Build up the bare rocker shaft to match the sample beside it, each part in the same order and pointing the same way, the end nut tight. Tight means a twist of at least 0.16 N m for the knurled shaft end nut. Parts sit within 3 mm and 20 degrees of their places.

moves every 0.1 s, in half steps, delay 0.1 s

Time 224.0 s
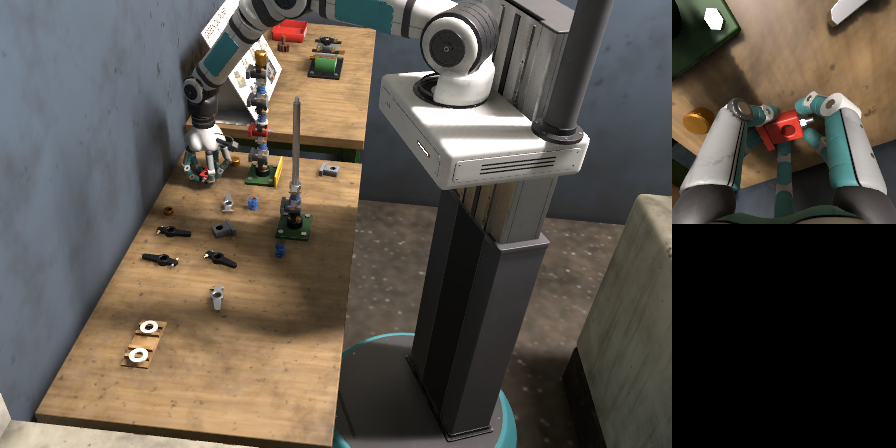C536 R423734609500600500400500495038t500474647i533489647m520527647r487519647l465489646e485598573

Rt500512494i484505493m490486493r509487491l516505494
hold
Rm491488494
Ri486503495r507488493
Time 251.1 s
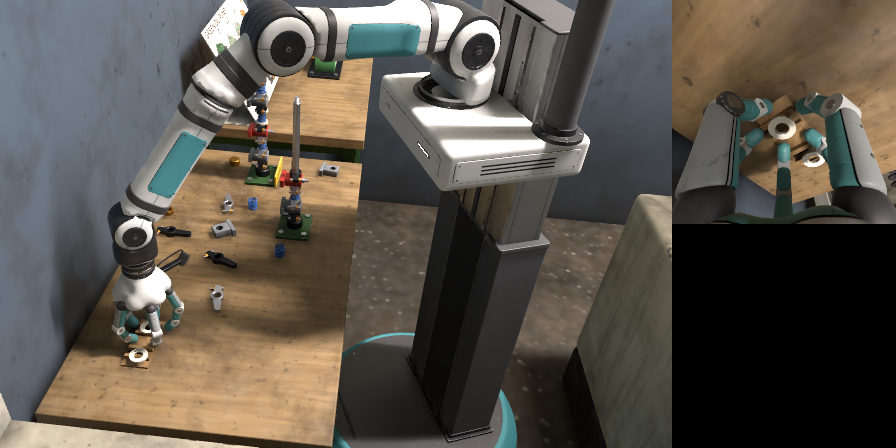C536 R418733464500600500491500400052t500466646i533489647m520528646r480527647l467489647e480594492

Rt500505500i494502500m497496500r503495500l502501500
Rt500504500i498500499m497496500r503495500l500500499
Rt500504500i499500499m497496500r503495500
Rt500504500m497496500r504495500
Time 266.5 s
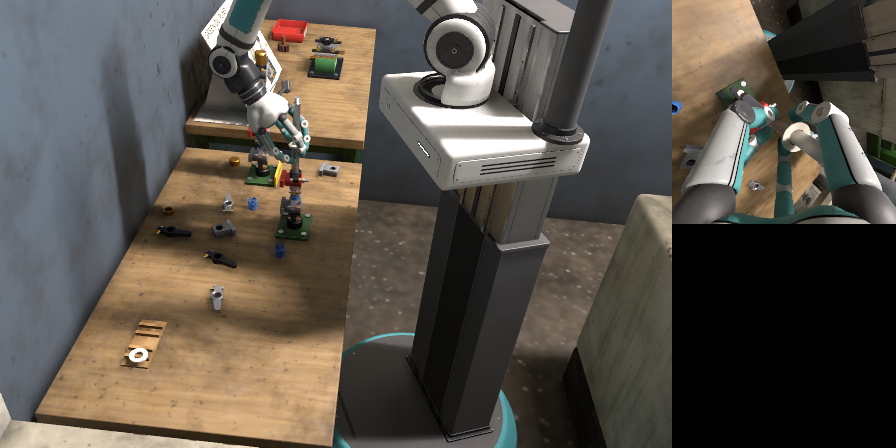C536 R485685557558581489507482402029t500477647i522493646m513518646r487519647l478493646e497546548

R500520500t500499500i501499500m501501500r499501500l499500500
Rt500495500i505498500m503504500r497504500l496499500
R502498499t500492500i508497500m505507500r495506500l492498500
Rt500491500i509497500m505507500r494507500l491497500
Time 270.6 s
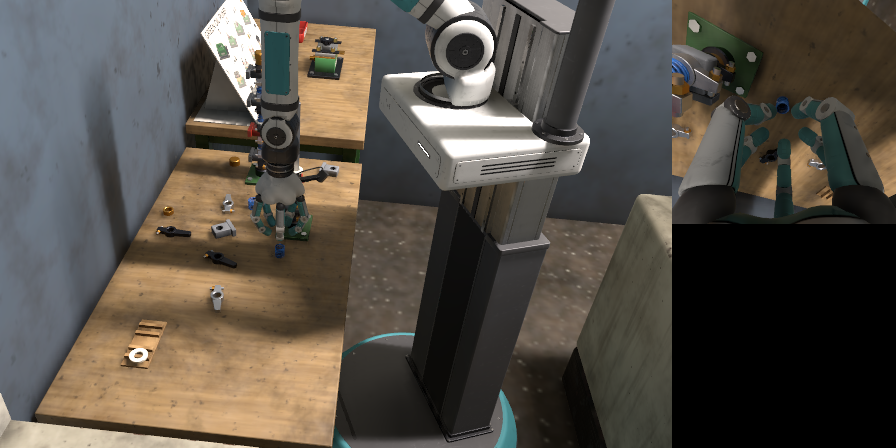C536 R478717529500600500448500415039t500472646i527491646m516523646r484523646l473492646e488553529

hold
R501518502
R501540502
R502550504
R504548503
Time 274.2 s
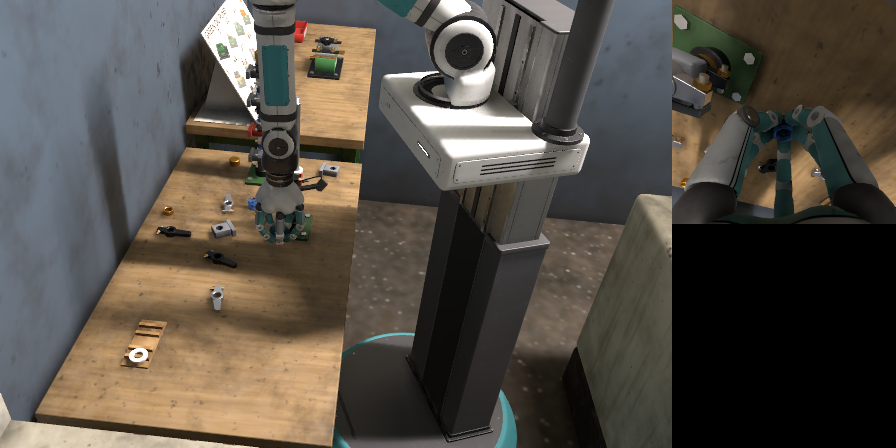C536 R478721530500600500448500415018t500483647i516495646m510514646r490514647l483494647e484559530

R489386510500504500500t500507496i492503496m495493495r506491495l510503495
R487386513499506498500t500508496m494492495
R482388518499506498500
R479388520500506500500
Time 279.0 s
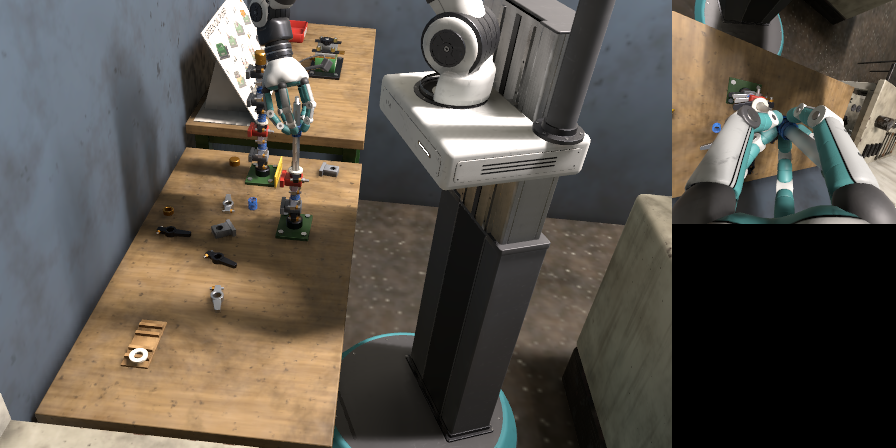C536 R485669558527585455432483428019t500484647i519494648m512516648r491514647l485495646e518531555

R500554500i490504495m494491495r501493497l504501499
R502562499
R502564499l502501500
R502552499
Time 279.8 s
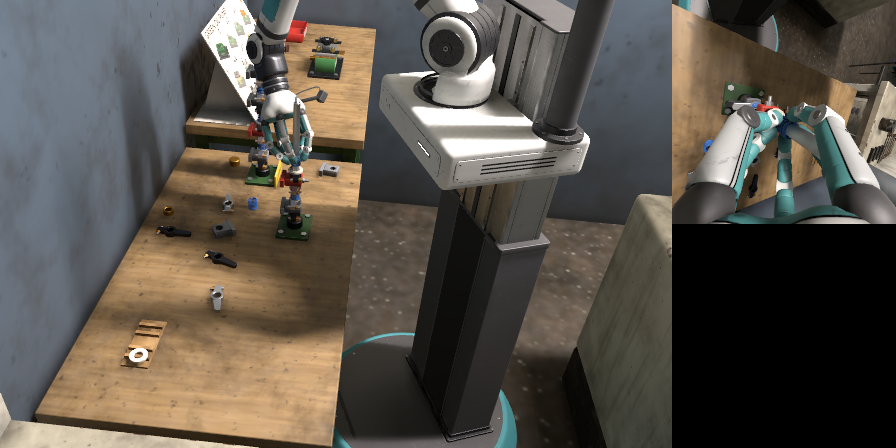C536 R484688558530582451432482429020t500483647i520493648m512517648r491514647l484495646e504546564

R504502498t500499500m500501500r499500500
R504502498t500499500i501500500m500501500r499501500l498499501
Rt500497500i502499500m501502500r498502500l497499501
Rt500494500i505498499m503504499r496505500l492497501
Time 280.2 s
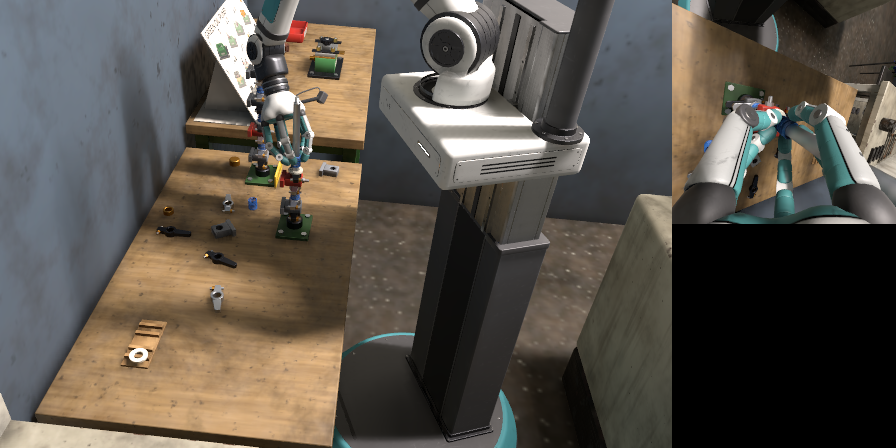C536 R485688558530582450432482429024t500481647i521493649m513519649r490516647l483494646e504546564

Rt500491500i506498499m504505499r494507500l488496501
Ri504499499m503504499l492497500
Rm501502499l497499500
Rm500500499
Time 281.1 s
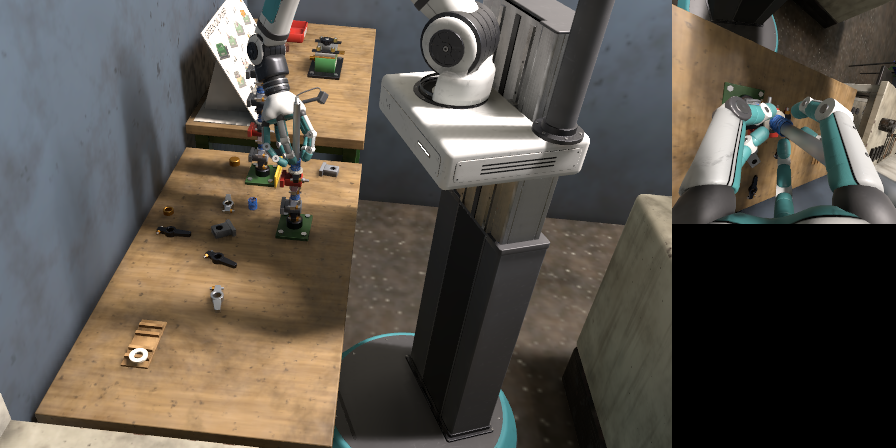C536 R485688558530581450432482429039t500472647i527491647m516523647r484522647l473491646e504546564

R495478512
R491466518
R486454525t500499500i501500500m501501500r499501500l499500500
R476436532t500496500i504499500m503504500r497504500l496499500
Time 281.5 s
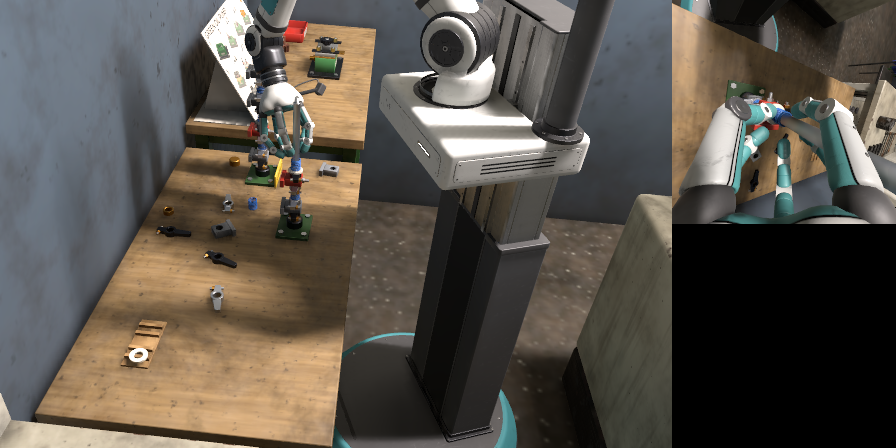C536 R483683561530582450431482429039t500472647i527491647m516523647r484522647l473491646e506544564

R464422534504500503500t500492499i507498499m505506500r495507500l492498500
R446416521507498505500t500490499i510497499m506508500r494508500l490497500
R431420497513498507500t500489500i511496500m507509500r493509500l489496500
R423450454515500508500t500492500i509497500m505507500r495507500l492497500
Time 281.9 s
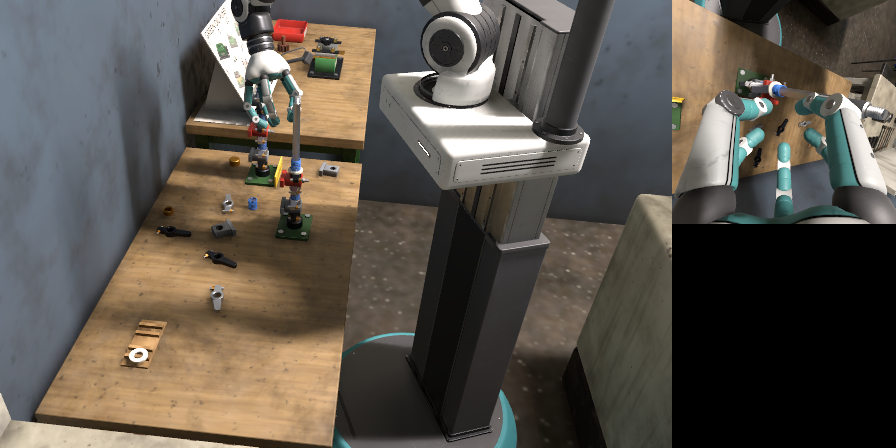C536 R473666567528584454432483428057t500463646i535489646m521529647r478530647l465489646e511537560

R424486417516500510500
R434512397517500512500
R444526389517502512500
R451536390517502512500
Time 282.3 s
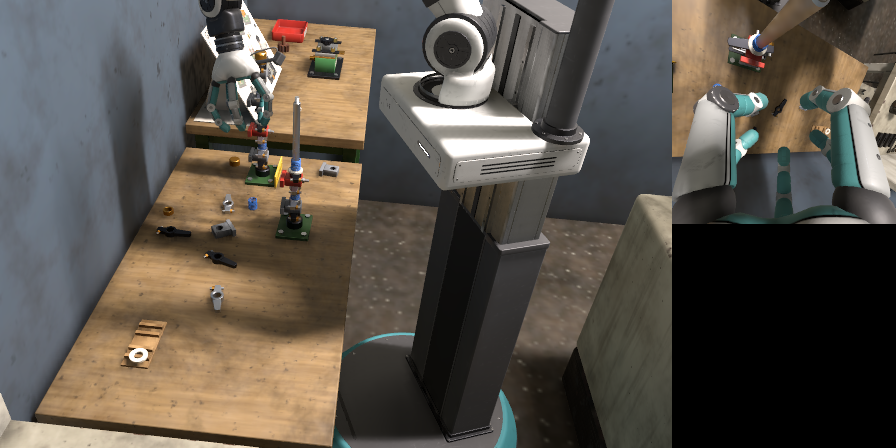C536 R456664549522591466434488426070t500456646i541487646m525535647r474535647l459487647e510534548

R455542393517500512500
R457546394516500514500
R458548396516500514500
R461552396517500512500
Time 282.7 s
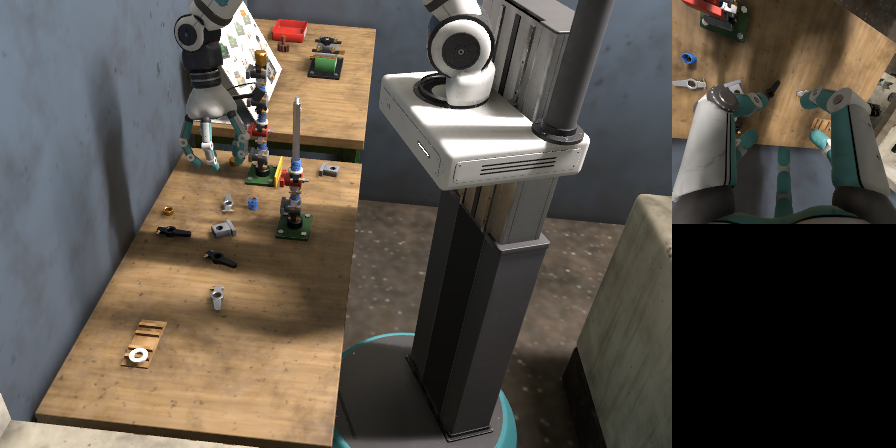C536 R446674526514597478434492425070t500456646i542486646m525535647r474535647l459487647e504535535

R463556396517502512500
R465556396518502513500
R466556398517500512500
R465556396515500512500
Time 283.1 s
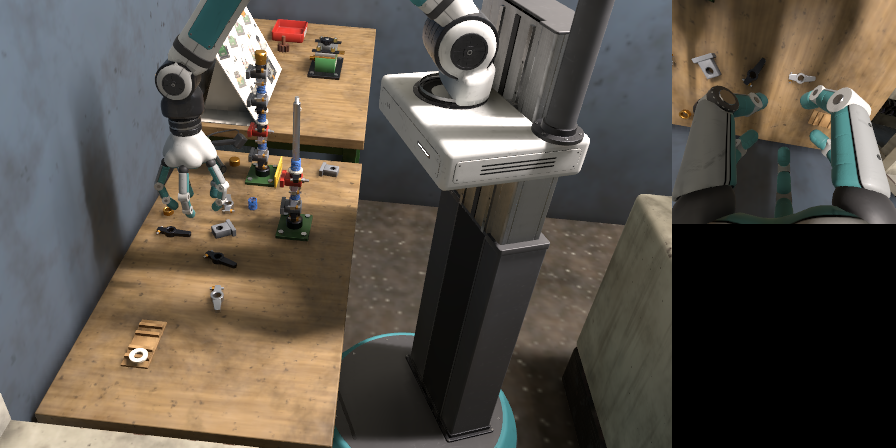C536 R437686503506600492434498425071t500456646i542486646m525535647r474535647l459487647e497542520

R464556397513500512500
R466556398508500507500
R468558397
R466560398
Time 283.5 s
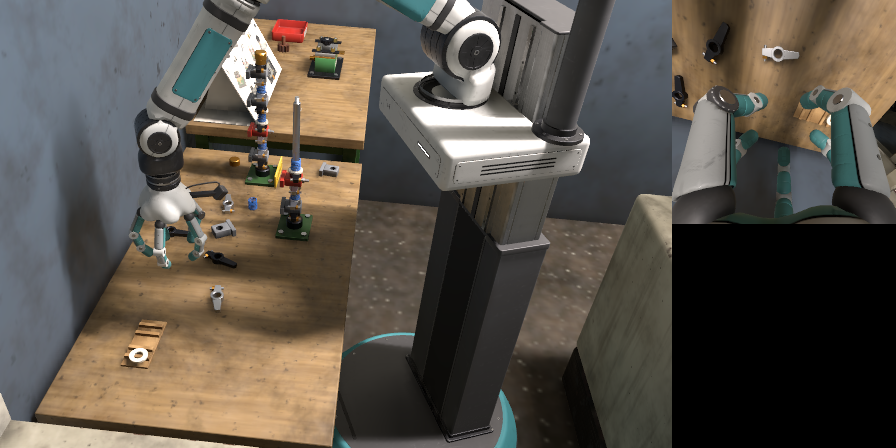C536 R429699480500600501435501424071t500456646i542486646m525535647r474535647l459487647e490555504

R465558401
R468554411
R472548422
R479536441
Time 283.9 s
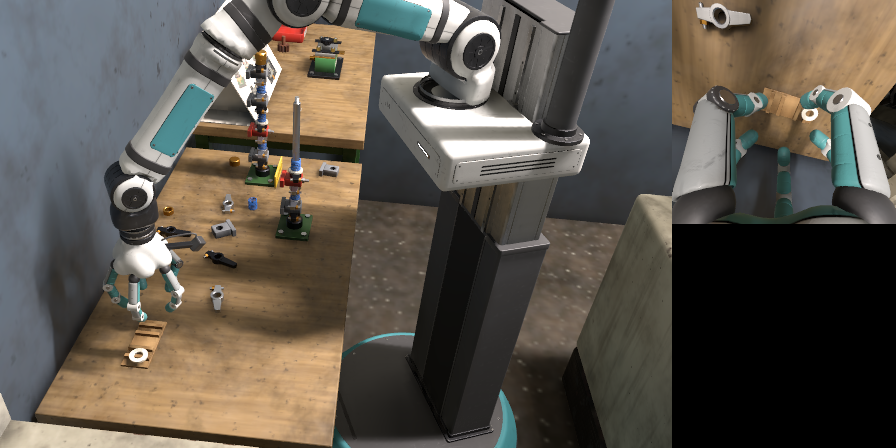C536 R421712459500600501435501424071t500456646i542486646m525535647r474535647l459487647e486573491

R488522459
R494510479
R496504493
hold
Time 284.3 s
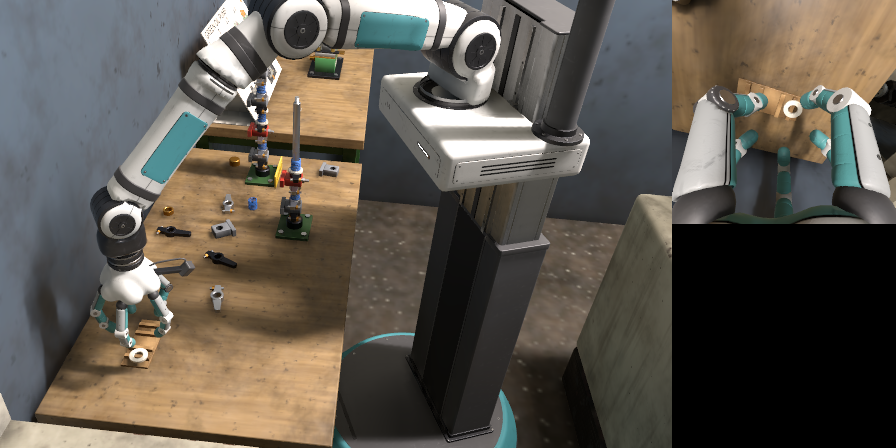C536 R418716451500600501435500424071t500456646i542486646m525535647r474535647l459487647e485584486

hold
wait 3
R501498506
hold
hold
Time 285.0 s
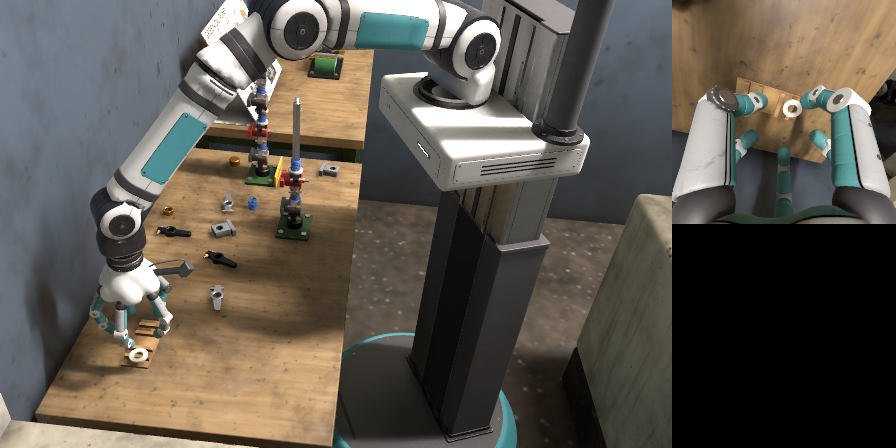C536 R418717451500600500435500424071t500456646i542486646m525535647r474535647l459487647e484584487

hold
R501518502
R501538502
R502550504
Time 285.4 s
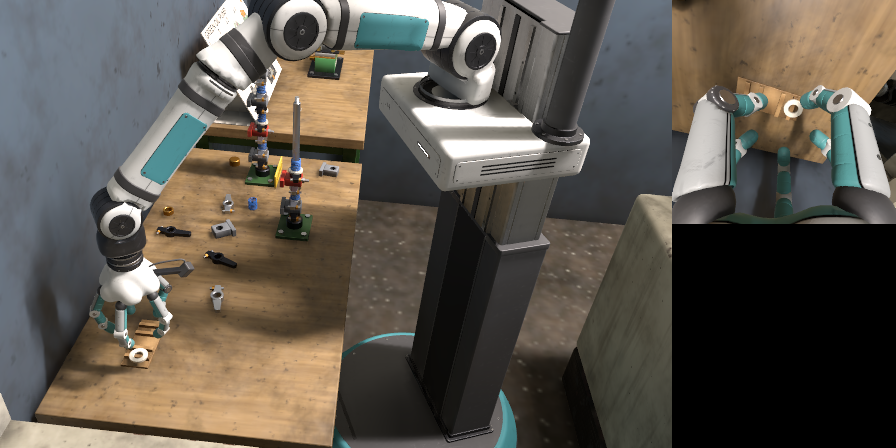C536 R418718451500600500435500424071t500456646i542486646m525535647r474535647l459487647e484586487

R501548502
R501542502
R501534502
R501524502
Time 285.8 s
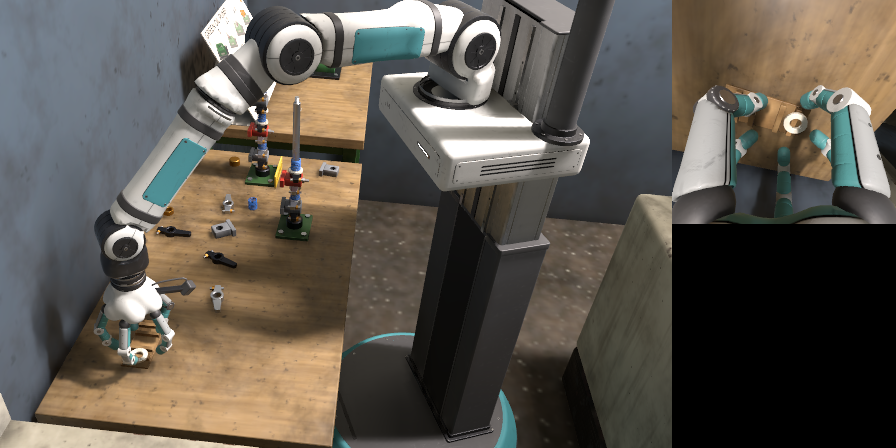C536 R418729451500600500435500424071t500456646i542486646m525535647r474535647l459487647e483595486

R499514503
R502506504
Rl498499501
Rl497498501
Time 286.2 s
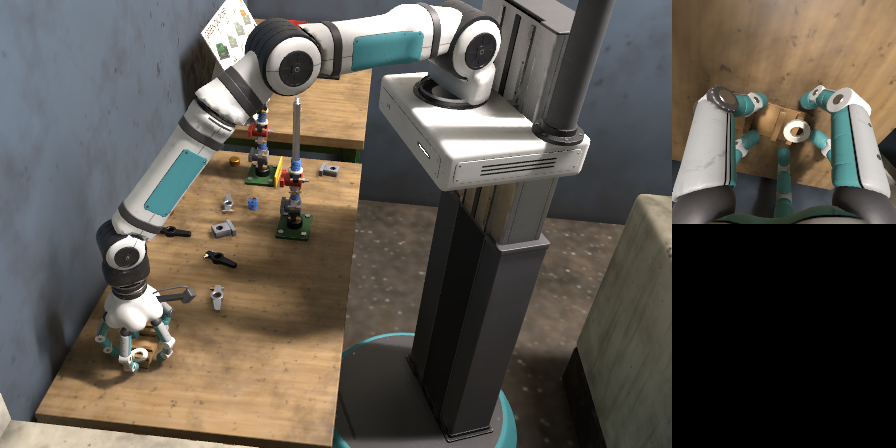C536 R418733451500600500435500424071t500456646i542486646m525535647r474535647l460488646e483599486

hold
Rt500501500i499500500m499499500r501498500l500499501
Rt500504500i496501500m497496500r503496500l504500501
Rr503496500
Rt500504500i496502500m497496500r503496500l505501500
Rt500504500i496502500m497496500r503496500l505501500
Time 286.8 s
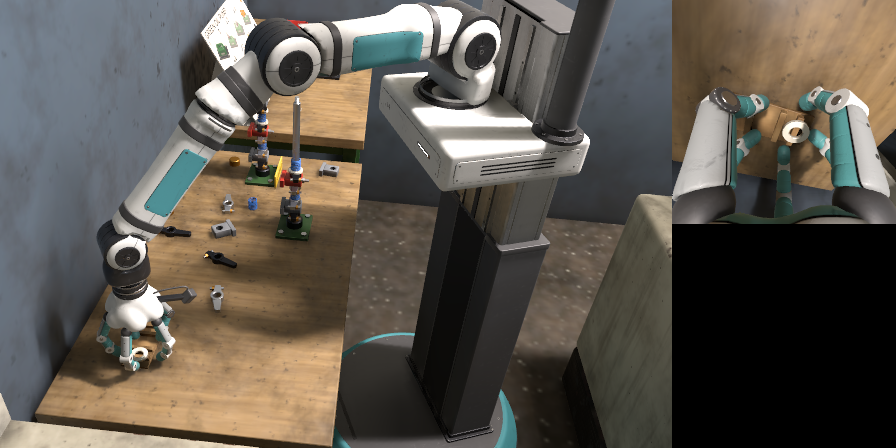C536 R418733451500600500435500424064t500460646i539487646m523532647r476532647l463489647e483599486

Rt500504500i496502500m497496500r503496500l505501500
Rt500504500i496501500m497496500r501499500l505501500
Rt500504500i496501500m497496500l505502500
Rt500504500i496501500m497496500l505502500
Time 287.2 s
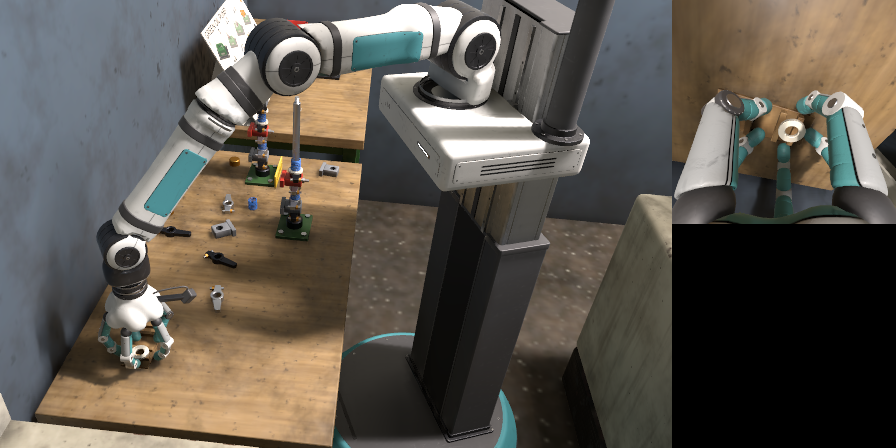C536 R418733451500600500435500424055t500464646i534489646m520528647r478529647l469490647e483599486

Rt500504500i496501500m497496500l505502500
Rt500504500i496501500m497496500l505502500
Rt500504500i496501500m497496500l505502500
Rt500504500i496501500m497496500l505502500
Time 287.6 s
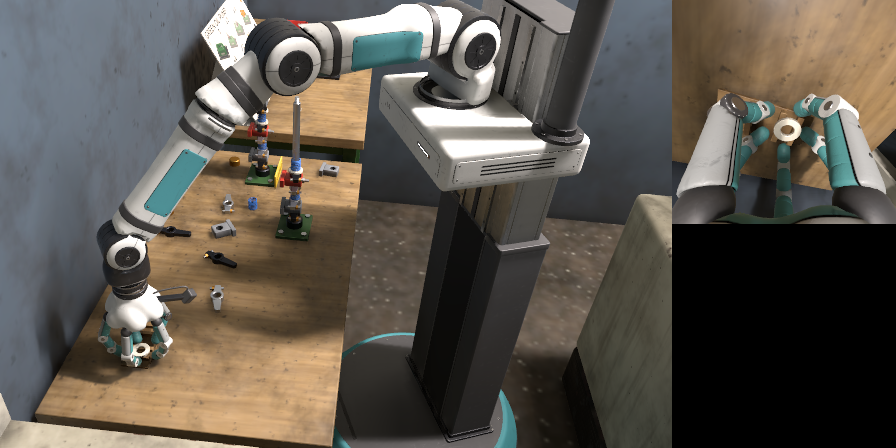C536 R418733451500600500435500424048t500469646i530490646m517523647r478530647l474492647e483599486

Rt500504500i496501500m499498500l506501500
Rt500504500i496501500m500500499l506501499
Rt500504500i496502500m500500499l506502499
Rt500504500i495502500l500500499
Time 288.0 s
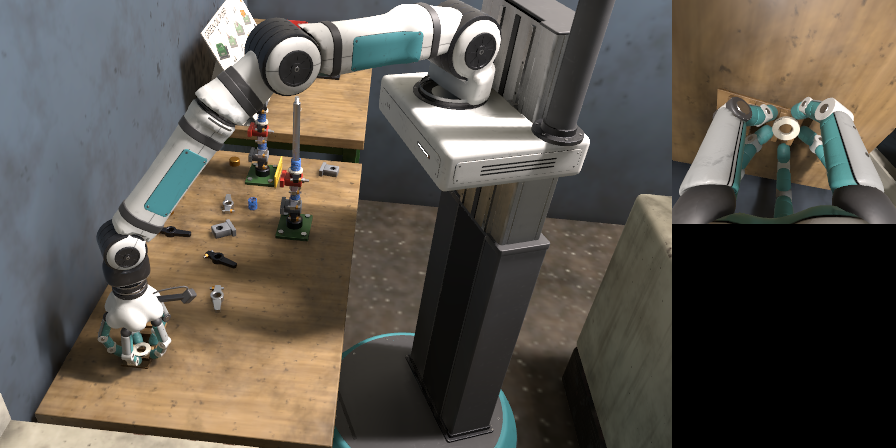C536 R418733451500600500435500424043t500475646i526491647m516521647r478530647l480493647e483599486

Rt500504501i501500500
Rt500504501i501500500
Rt500505500
Rt500502499i496502499m498497499r503496499l503501499
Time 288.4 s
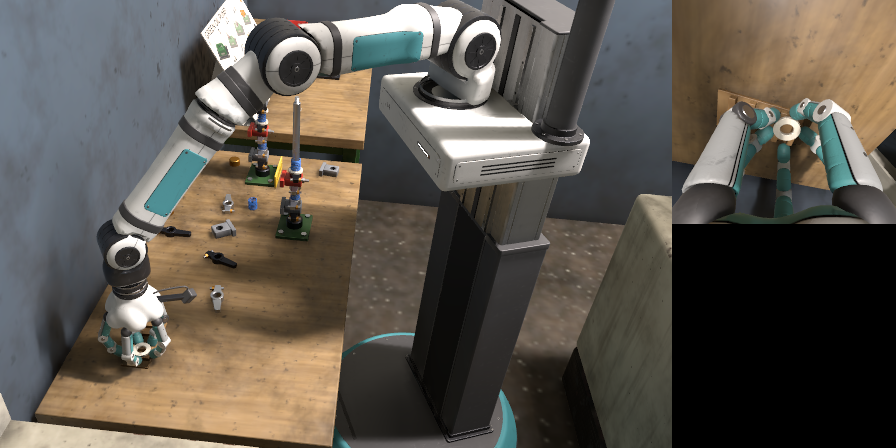C536 R418733451500600500435500424041t500479647i525491647m516522647r478530647l480493646e483599486

Rt500505497i491503497m495493497r506492497l507503497
Rt500508495i487505494m492489494r509488495l511504494
Rm492489494
Ri491505495r508492496l511503494
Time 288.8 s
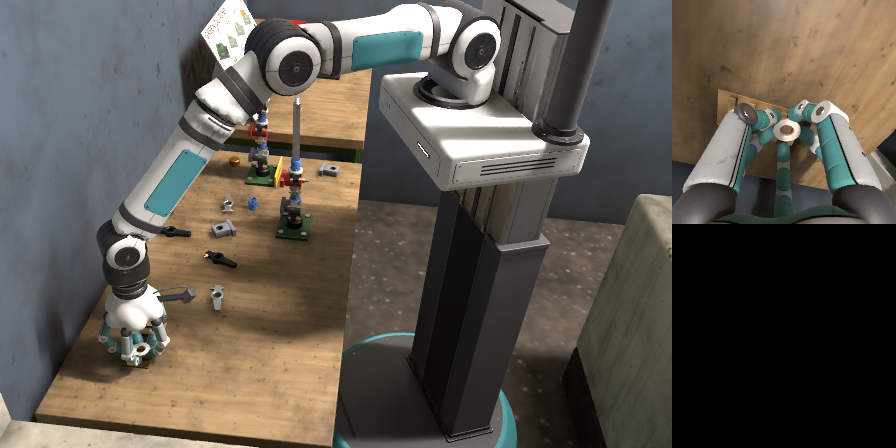C536 R418733451500600500435500424036t500481646i521492646m515521646r479527646l481494646e483599486

Ri492504496m493490495r503502500
Rm494489495r501504502l512502495
hold
hold
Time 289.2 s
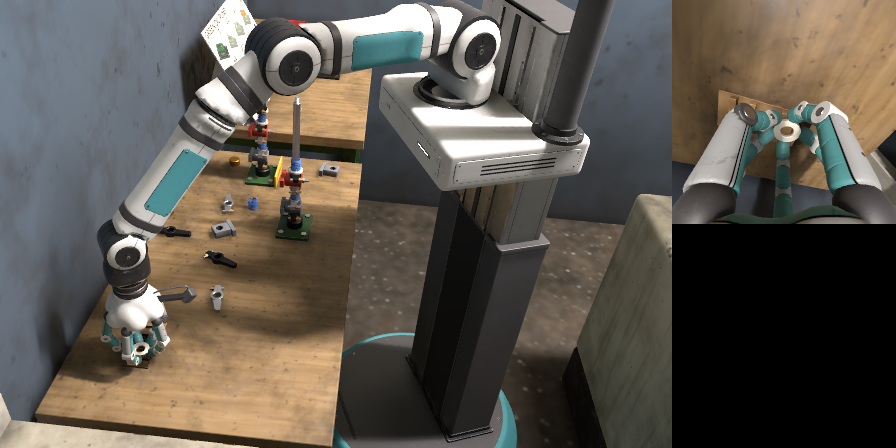C536 R418733451500600500435500424030t500482645i520493645m515522646r484520644l482494645e483599486

Rm494488494r501504501l512502494
hold
hold
R501486502i492503496m494488494r501506501l511500494
R502470504m495489495l510500495
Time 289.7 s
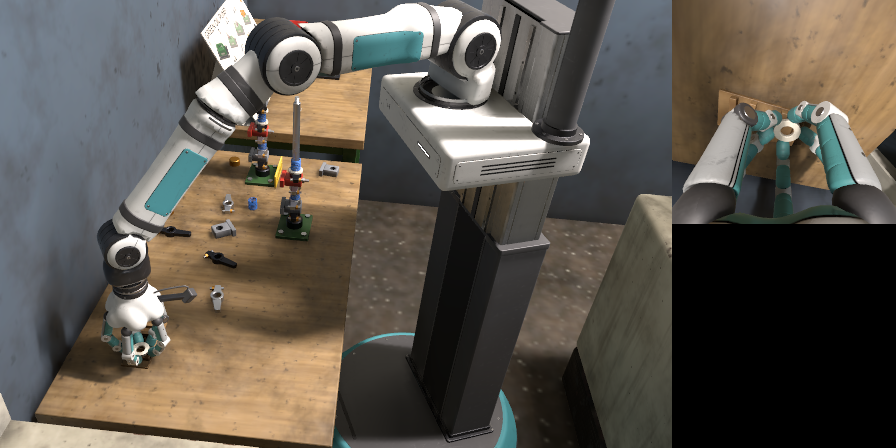C536 R418733451500600500434500424030t500482645i520493646m515522646r484520644l482494646e483599486

R502450513t500505498i493502497r501504501
R505434527t500502499i497502499m497492497r499498500l506501498
R507416548
R510406564m496492496l506501497
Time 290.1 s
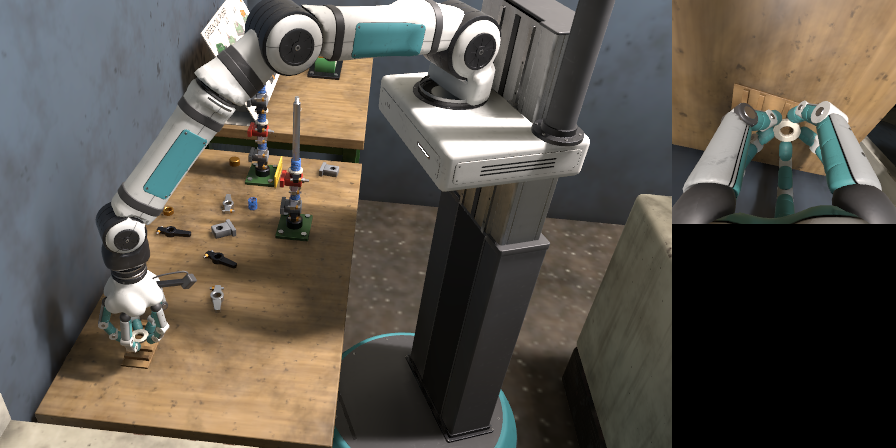C536 R418723454499600500435500424033t500482646i521493646m515522647r484525645l482494646e483588487

R512406572t500504498i495503497m495491495r501498499l508501496
R515408578i494503497m494490495r501498499
R520412579m495490495r501498499l509502495
R524416582
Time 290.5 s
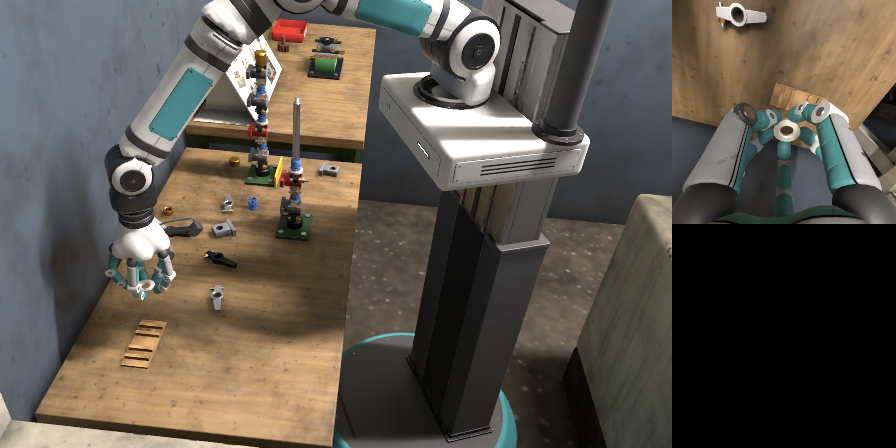C536 R421703469499600500435499424032t500481646i521493646m515521646r484522644l482493646e486567496

R527420585
R529422588
R531424587
R532424589
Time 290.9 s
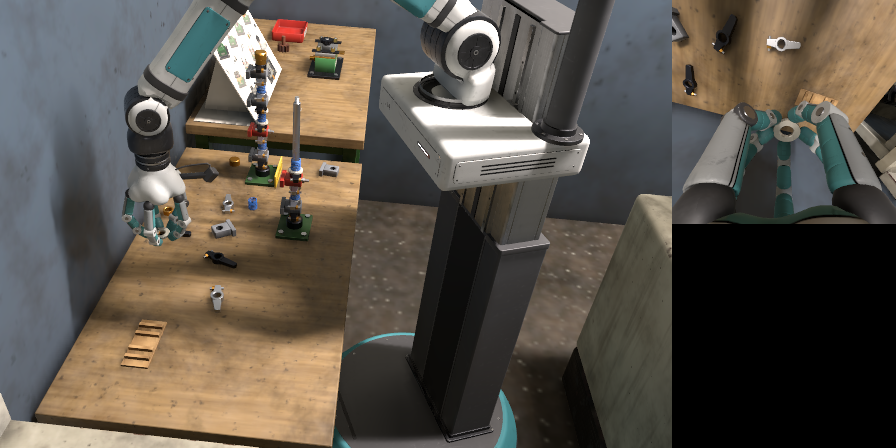C536 R426686486499600500435499424031t500481646i521493646m515521646r484522644l482493646e494549507

R535426590
R537428591
R542430591
R548432590i495503497l508503495
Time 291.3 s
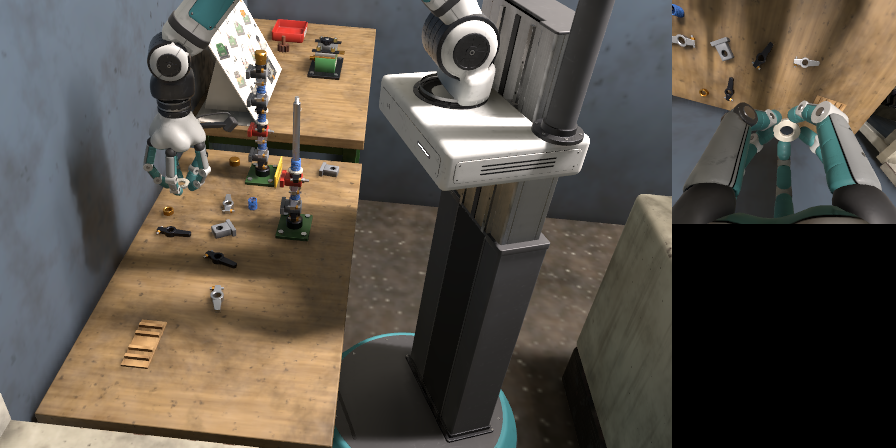C536 R433670506499600500435499424031t500481646i521493646m515521646r484522644l482493646e505535518

R554436589
R558440587
R562446587
R568450589i496503498r501499499l509503496
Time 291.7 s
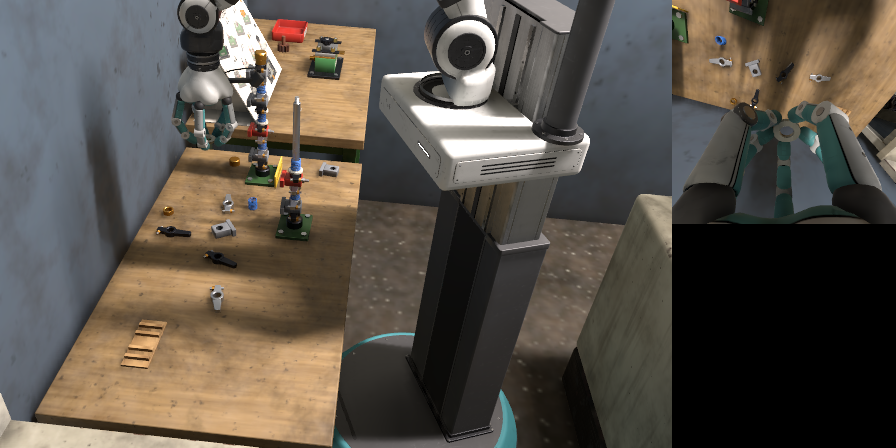C536 R445656525499600500435499424031t500482646i521493645m515521646r484522644l482494645e520524527

R574456588
R579462585
R586470582
R590480575
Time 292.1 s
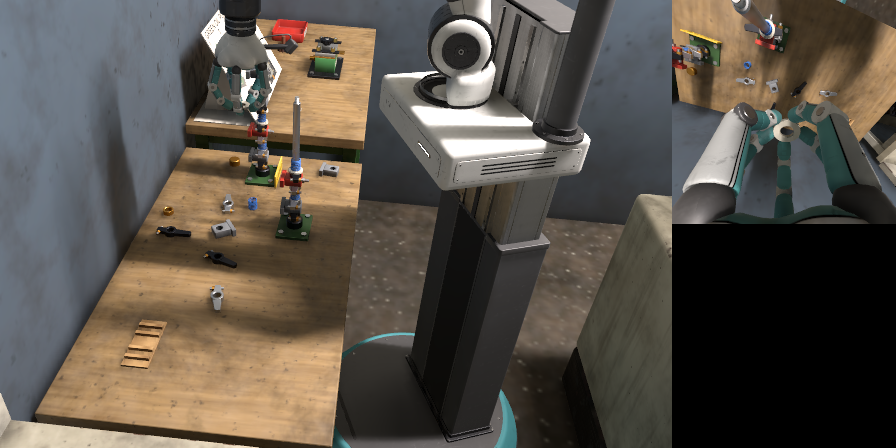C536 R460647543499600499435499424031t500482646i521493646m516521646r485522644l482494645e537518531

R588492563m494491495
R581502549
R564510528
R547512512
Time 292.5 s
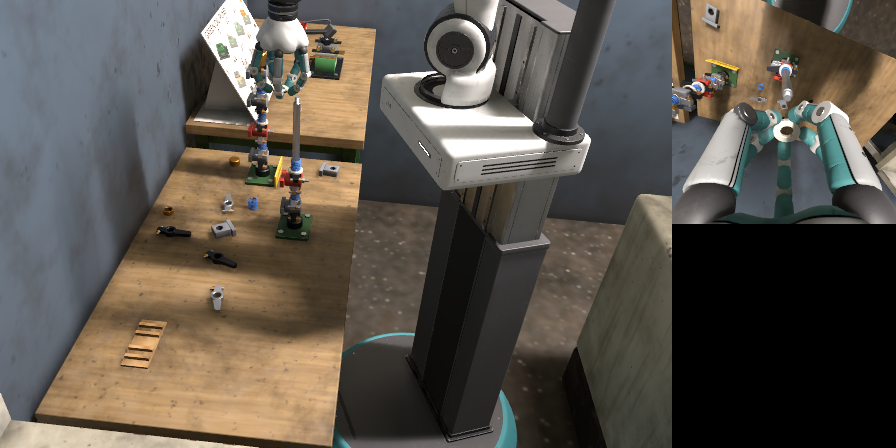C536 R479644557499600499434499424031t500482646i521493646m515521646r485522644l482494645e552515531

R524510503t500502499i498503499m494492496r500499500l507503497
R510506502t500501500i499502500m495494497r499501501l506503498
R503504501r499501500l506503497
Rm496493497
